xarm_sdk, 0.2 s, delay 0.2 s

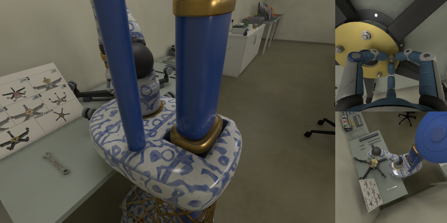R 434 -170 853, 0 0 -100, 80 60 0, 20, tips 0 -18 133, 16 9 132, -15 9 133. Base. Camera -326 361 1296, 49 -66 -56, -81 -58 -3
arm.set_servo_cartesian([434.0, -169.6, 853.1, -179.9, 0.2, 127.1])
arm.set_gripper_position(121)
arm.move_thumb(0.0, -18.0, 132.9)
arm.move_index(16.0, 9.2, 132.5)
arm.move_middle(-15.3, 9.4, 132.5)
base.move(0.0, 0.0, 0.0)

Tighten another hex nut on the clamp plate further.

arm.set_servo_cartesian([391.5, -183.4, 874.7, -179.9, 0.3, 122.2])
arm.set_gripper_position(151)
arm.move_thumb(0.0, -21.0, 132.7)
arm.move_index(17.1, 9.8, 132.6)
arm.move_middle(-18.2, 10.4, 132.5)
